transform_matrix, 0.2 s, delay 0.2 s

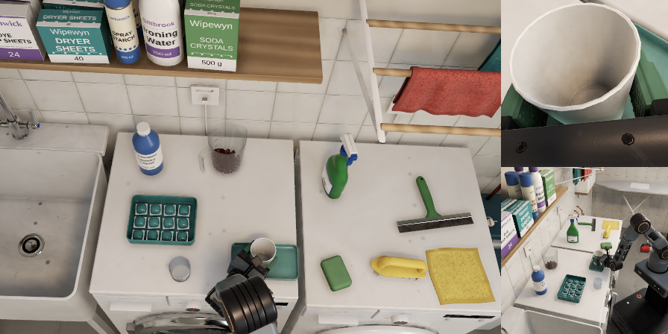R 398 -285 63, 14 -96 -26, -99 -14 0, 66. Camera 111 153 1424, 33 -39 -86, -69 -72 6
matrix: 0.040 -0.990 0.139 0.398 -0.257 -0.144 -0.956 -0.285 0.966 0.002 -0.260 0.063; gripper: 0.066

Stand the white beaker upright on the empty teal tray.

matrix: 0.038 -0.990 0.134 0.398 -0.256 -0.139 -0.957 -0.284 0.966 0.002 -0.258 0.061; gripper: 0.094
